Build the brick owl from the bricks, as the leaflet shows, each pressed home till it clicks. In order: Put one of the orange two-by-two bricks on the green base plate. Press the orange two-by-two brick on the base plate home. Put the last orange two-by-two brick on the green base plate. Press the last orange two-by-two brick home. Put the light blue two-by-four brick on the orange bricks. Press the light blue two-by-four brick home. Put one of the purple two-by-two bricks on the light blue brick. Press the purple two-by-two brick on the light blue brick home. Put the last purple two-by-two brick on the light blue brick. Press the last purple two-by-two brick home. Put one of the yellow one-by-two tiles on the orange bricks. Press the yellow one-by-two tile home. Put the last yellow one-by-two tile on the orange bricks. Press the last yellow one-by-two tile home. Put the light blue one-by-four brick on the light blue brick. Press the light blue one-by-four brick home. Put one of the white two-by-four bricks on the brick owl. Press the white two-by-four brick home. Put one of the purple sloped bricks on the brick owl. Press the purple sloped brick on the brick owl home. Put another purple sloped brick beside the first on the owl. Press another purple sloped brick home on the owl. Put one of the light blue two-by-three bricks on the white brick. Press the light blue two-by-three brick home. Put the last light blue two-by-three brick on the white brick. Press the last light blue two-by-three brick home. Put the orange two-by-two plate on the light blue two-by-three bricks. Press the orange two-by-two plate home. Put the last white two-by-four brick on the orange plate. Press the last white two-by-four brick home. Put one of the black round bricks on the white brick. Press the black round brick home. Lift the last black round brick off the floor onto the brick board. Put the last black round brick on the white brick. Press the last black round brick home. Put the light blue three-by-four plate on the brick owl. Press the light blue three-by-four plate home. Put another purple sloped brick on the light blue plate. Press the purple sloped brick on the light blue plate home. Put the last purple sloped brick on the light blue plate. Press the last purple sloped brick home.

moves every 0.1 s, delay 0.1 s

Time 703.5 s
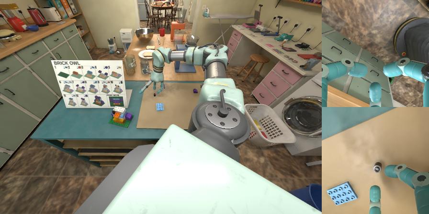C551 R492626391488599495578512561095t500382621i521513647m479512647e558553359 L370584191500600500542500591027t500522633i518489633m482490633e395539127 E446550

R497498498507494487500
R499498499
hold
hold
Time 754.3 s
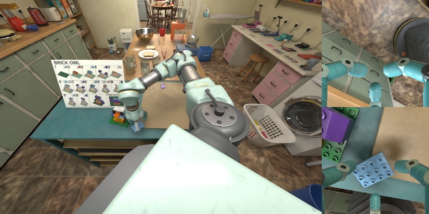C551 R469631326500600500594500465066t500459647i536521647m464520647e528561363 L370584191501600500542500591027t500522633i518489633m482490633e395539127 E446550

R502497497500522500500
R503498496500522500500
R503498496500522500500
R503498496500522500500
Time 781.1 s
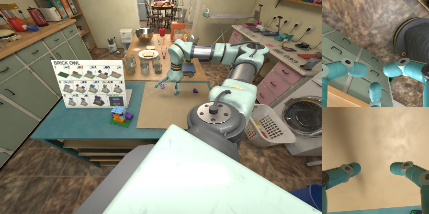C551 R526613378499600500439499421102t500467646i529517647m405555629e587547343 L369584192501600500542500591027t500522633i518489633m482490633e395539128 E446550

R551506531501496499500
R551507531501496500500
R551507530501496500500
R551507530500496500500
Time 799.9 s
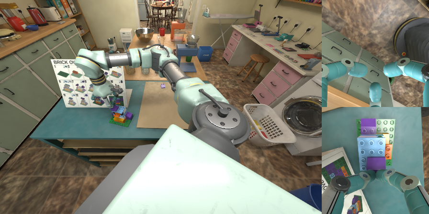C551 R435609343500600500428500430069t500492647i508505647m405555629e503555360 L370583191501600500542500591027t500522633i518489633m482490633e395539127 E446550

R501506500i498499500
R501507500t500499500
R502508500i498498500
R502508500t500498500
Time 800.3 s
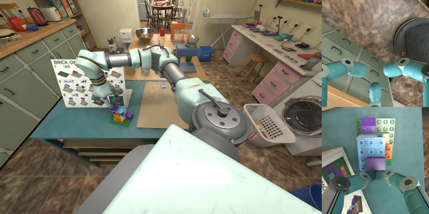C551 R431611345500600500430500429067t500493646i506504646m405555629e499556363 L369585192501600500540500592027t500522633i518489633m482490633e396540129 E446550

R502509501t500497501i500497501
R503511501i501497501
R503512501
hold
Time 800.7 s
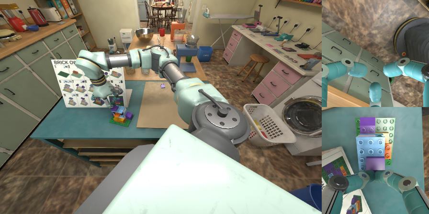C551 R430611345499600500430500429067t500492646i505503646m405555629e499557364 L369585192500600500540500592027t500522633i518489633m482490633e395540129 E446550

Rt500501502i503502501
Rt500502502i505503501
Rt500502502i507503502
Rt500499502i508500502
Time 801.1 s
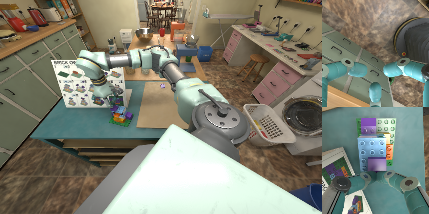C551 R431611346499600500430500429066t500496646i506507646m405555629e499557364 L369585193500600500540500592027t500522633i518489633m482490633e395540130 E446550

Rt500496503i508497503
R500512498t500492503i507493503
hold
hold
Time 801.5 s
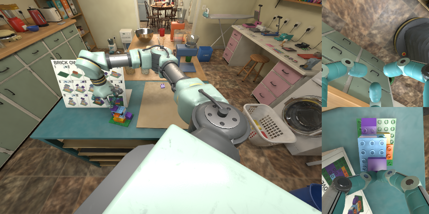C551 R430611346499600500430500429067t500493646i507504646m405555629e498557364 L368585192500600500540500592027t500522633i518489633m482490633e395540130 E446550

hold
R503513501
R504514500t500501500i500502500
R504515500i500503501
R505515500t500502500i500504501
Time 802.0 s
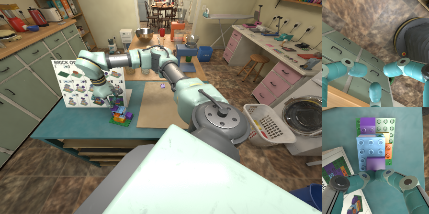C551 R430611346499600500430500429067t500494645i506504646m405555629e499557364 L369585193500600500540500592027t500522633i518489633m482490633e395540130 E446550

hold
Rt500499501i502502503
Rt500497502i502500503
R501513499
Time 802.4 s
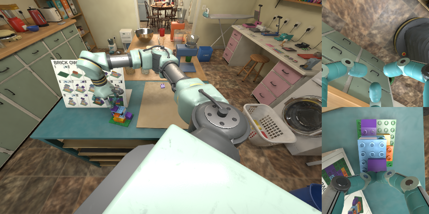C551 R431611346499600500430500429066t500494645i506505646m405555629e499557364 L369585192500600500540500592027t500522633i518489633m482490633e395540130 E446550

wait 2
R502511500
R502508500
R502505500
R502502500
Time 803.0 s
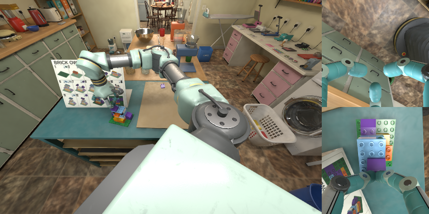C551 R431611346500600500430500429066t500493646i505504646m405555629e499557364 L369585193501600500540500592027t500522633i518489633m482490633e395540130 E446550

R502499500
R502497500i503500501
R502494499i503500500
R502491499i504500500
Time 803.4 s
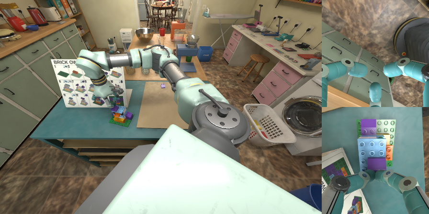C551 R435609343500600500428500430069t500491647i507504647m405555629e504555360 L370583192501600500542500591027t500522633i518489633m482490633e395539128 E446550

R500485500i501500500
R497480501i499500500
R495477501
R494477501
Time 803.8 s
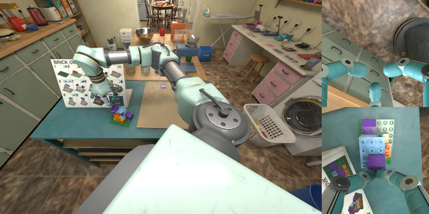C551 R434604343500600500428500430069t500491647i508504647m405555629e503552360 L370583191501600500542500591027t500522633i518489633m482490633e395539127 E446550

R496482501
hold
hold
hold
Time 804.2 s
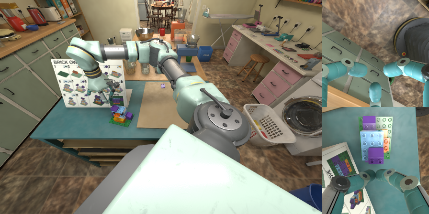C551 R433600343500600500428500430069t500491647i508504647m405555629e502549359 L370583191501600500542500591027t500522633i518489633m482490633e395539127 E446550

hold
Rt500492499i506504500
hold
Rt500492499i506504500
Rt500489500i507504499
